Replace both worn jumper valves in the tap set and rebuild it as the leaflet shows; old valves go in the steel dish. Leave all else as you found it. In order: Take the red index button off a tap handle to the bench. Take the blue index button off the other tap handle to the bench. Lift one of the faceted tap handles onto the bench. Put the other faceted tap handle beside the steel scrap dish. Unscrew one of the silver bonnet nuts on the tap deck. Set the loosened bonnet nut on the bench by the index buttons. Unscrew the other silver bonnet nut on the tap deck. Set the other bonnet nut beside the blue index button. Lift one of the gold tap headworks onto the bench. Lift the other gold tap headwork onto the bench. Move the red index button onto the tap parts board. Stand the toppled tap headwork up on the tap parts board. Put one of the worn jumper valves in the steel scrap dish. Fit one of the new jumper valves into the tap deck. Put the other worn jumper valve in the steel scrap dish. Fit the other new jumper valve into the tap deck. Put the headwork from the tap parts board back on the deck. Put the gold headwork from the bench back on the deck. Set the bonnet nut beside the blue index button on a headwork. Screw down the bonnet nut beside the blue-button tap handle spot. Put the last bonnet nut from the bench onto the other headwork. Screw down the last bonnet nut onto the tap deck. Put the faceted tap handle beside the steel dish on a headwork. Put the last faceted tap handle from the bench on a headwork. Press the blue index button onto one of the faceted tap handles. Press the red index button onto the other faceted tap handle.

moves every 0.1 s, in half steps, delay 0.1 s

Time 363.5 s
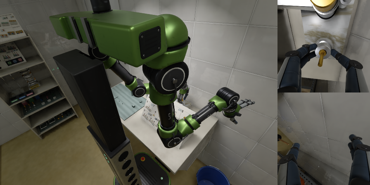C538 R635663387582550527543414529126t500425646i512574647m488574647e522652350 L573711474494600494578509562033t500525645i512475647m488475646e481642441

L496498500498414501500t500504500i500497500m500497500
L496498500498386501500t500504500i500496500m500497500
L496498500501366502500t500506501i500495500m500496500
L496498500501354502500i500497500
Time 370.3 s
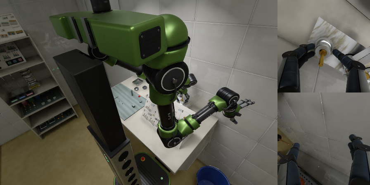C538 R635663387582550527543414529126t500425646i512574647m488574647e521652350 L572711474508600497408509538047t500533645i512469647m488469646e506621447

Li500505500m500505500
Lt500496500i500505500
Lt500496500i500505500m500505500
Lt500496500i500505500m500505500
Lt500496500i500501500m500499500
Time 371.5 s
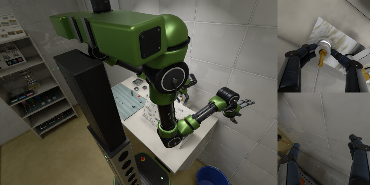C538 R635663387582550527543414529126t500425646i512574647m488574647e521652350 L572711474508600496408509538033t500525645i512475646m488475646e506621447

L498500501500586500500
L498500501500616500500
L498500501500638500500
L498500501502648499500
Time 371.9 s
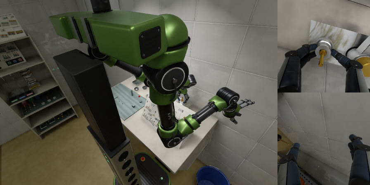C538 R635663387582550527543414529126t500425646i512574647m488574647e521652350 L572711474506600493428509569033t500525645i512475646m488475646e502626445

L498500501502654499500
L498500501502656499500
L497500499502658499500
L497500499501654497500
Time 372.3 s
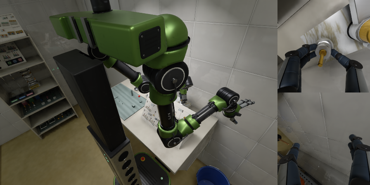C538 R635663387582550527543414529126t500425646i512574647m488574647e521652350 L573711474499599490499510599033t500525645i512475646m488475646e491636441

L497498499502638496500
L497498499502612496500
L498498501502574496500
L497500502501540497500
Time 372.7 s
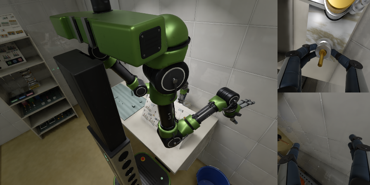C538 R635663387582550527543414529126t500425646i512574647m488574647e521652350 L573711474493600493568510573033t500526645i512475646m488476646e483641440

hold
hold
hold
L497498502
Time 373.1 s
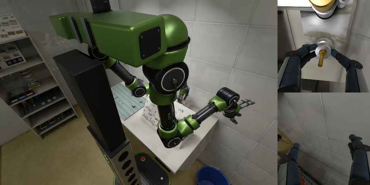C538 R635663387582550527543414529126t500425646i512574647m488574647e522652350 L573711474493600495579508560033t500525645i512475646m488476646e481642441

Lt500489497i500510498m500509498
L497498502497494499500t500496499i500503499m500503499
L497498502500486500500t500501500i500499500m500499500
L495498503500466500500t500502500i500498500m500498500
L494498501500444500500t500504500i500497500m500497500
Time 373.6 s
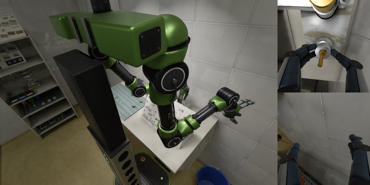C538 R635663387582550527543414529126t500425646i512574647m488574647e522652350 L573711474493600495577509563035t500526645i512474647m488474646e481642441

L496498500498414501500t500504500i500496500m500497500
L496498500500386500500m500497500
L498498501500366500500i500497500
L497498502502354499500t500501500
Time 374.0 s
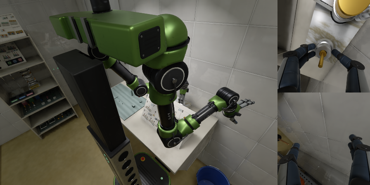C538 R635663387582550527543414529126t500425646i512574647m488574647e522652350 L572711474496600491542510590043t500530645i512470647m488470646e484640440

L497498502502350499500t500502500m500499500
L496496500503346501500m500499500
L494496501501346502500t500501501
L494496501502350503500
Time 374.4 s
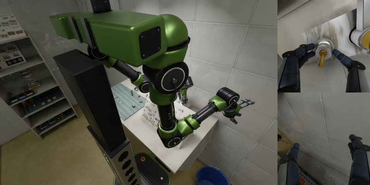C538 R635663387582550527543414529126t500425646i512574647m488574647e522652350 L572711474504599491464510593046t500532645i512469647m488469646e493634442

L494496501502368503500
L493496500502392503500
L493496500501428502500
hold
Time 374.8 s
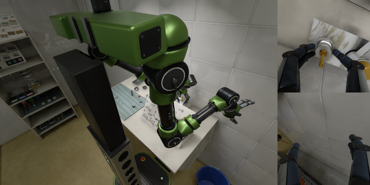C538 R635663387582550527543414529126t500425646i512574647m488574647e521652350 L572711474508600496413509549046t500532646i512469647m488469646e504624446

hold
L496496500
hold
hold
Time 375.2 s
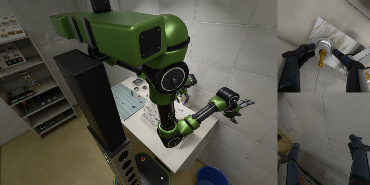C538 R635663387582550527543414529126t500425646i512574647m488574647e521652350 L572711474508600497408509539046t500532646i512469647m488469646e506621447

Lt500495500i500504500m500504500
Li500505500m500505500
Lt500494500i500505500
Lt500494500i500505500m500505500
Lt500494500i500505500m500504500
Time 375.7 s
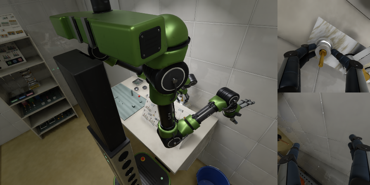C538 R635663387582550527543414529126t500425646i512574647m488574647e521652350 L572711474508600497408509539038t500528646i512473647m488473646e507621447

Lt500498499i500501499m500501500
Lt500493497i500506498m500505499
Lt500487495i500510497m500509497
L497498499500502500500t500483494i500514496m500513496
L497498499500522500500
L498496501499548498500
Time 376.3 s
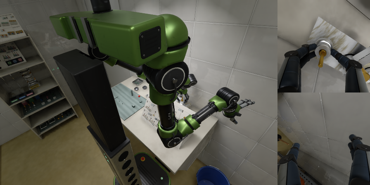C538 R635663387582550527543414529126t500425646i512574647m488574647e521652350 L572711474508600497408509539033t500525645i512474646m488475646e507621447

L498498501499584498500
L500498500499614498500
L500498500500636500500
L500498500502650499500
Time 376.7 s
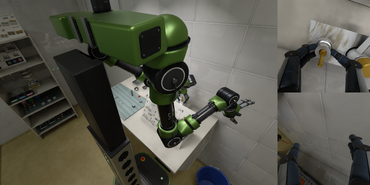C538 R635663387582550527543414529126t500425646i512574647m488574647e521652350 L572711474507600493427510568033t500525645i512474646m488475646e502626445

L500498500502656499500
L500498500502658499500
L499498498502658499500
L499498498501654497500
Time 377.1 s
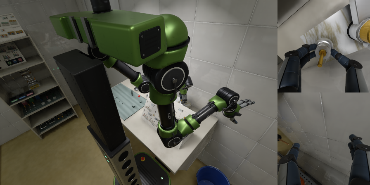C538 R635663387582550527543414529126t500425646i512574647m488574647e521652350 L573711474499599490499510599033t500525645i512475646m488475646e491635441

L499498498502636496500
L497496499501612495500
L497496499501574495500
hold
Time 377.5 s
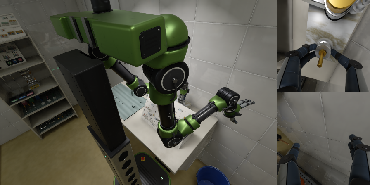C538 R635663387582550527543414529126t500425646i512574647m488574647e521652350 L573711474493600493567510574033t500525645i512475646m488475646e483641441

L497498502499518498500
hold
hold
hold
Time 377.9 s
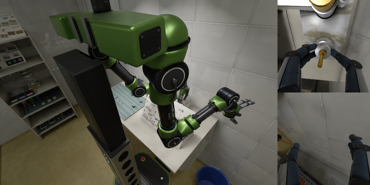C538 R635663387582550527543414529126t500425646i512574647m488574647e521652350 L573711474493600495579508560033t500525645i512475646m488475646e481642441

hold
L497496502500494500500t500488497i500510498m500509498
L497496502500486500500t500496499i500503499m500503499
L497496502500466500500t500501500i500499500m500499500
L494496501498444501500t500502500i500498500m500498500
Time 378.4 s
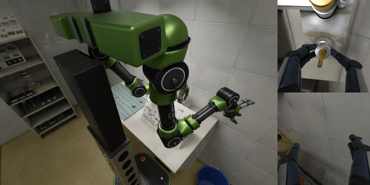C538 R635663387582550527543414529126t500425646i512574647m488574647e522652350 L573711474494600494578508562033t500525645i512474647m488475646e481642441

L494498501498412501500t500504500i500497500m500497500
L496498500498386501500t500504500i500496500m500497500
L496498500501366502500t500503500
L496498500503354501500t500502500
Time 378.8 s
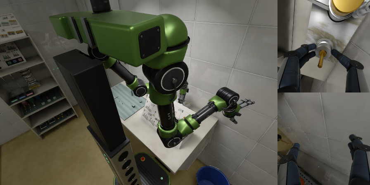C538 R635663387582550527543414529126t500425646i512574647m488574647e522652350 L573711474496599491549510587040t500529645i512471647m488471646e484640440

L497496502503348501500t500502500m500499500
L497496502503346501500i500499500m500499500
L497496502501346502500t500502500m500499500
L494496501502350503500
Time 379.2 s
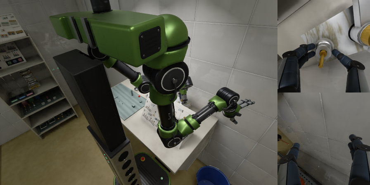C538 R635663387582550527543414529126t500425646i512574647m488574647e522652350 L573711474502599490483510598044t500531645i512469647m488470646e494634442

L493496500502368503500
L493496500502392503500
L493496500499428503500
hold
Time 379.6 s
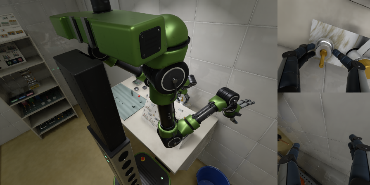C538 R635663387582550527543414529126t500425646i512574647m488574647e521652350 L573711474508600495416509553046t500532645i512469647m488469646e504624446

hold
L496496500500494500500
hold
hold
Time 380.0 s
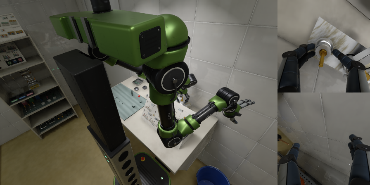C538 R635663387582550527543414529126t500425646i512574647m488574647e521652350 L572711474508600496408509538046t500532645i512469647m488469646e507620447

hold
Lt500496500i500504500m500504500
Li500505500m500505500
Lt500496500i500505500
Lt500496500i500505500m500505500
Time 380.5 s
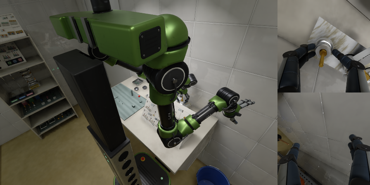C538 R635663387582550527543414529126t500425646i512574647m488574647e521652350 L572711474508600497408509537041t500530645i512471647m488472646e507620447

Lt500496500i500505500m500504500
Lt500496500i500501500m500505500
Lt500497499i500503499m500502499
Lt500491498i500508498m500507498
Lt500485495i500513496m500511496
Lt500485495m500512496
L496498500500504500500t500485495i500514496m500513497
L496498500500524500500
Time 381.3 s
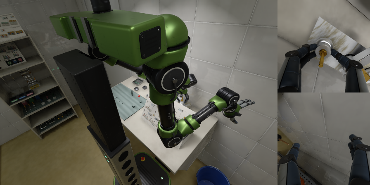C538 R635663387582550527543414529126t500425646i512574647m488574647e521652350 L572711474508600496408509537033t500525645i512475646m488476646e507620447

L496500500500552500500
L496500500499588498500
L497500499501616497500
L498500501502638499500
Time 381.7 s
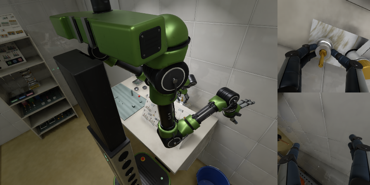C538 R635663387582550527543414529126t500425646i512574647m488574647e521652350 L572711474507600494422509562033t500525645i512475646m488476646e504624446

L498500501502650499500
L498500501502656499500
L497500499502658499500
L497500499503658498500
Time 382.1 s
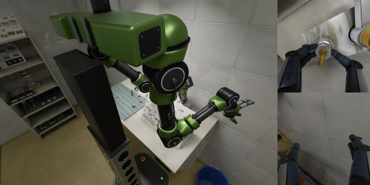C538 R635663387582550527543414529126t500425646i512574647m488574647e521652350 L573711474501599490489510599033t500526645i512475646m488476646e494634442

L497500499503654498500
L497500499502638496500
L497500499502612496500
L497500502501574497500
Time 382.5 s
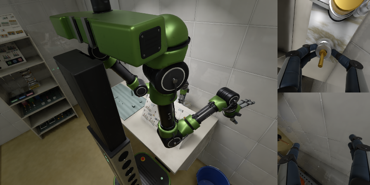C538 R635663387582550527543414529126t500425646i512574647m488574647e522652350 L573711474493600493562510577033t500526645i512476646m488477646e484640440

L497500502501540497500
hold
hold
hold
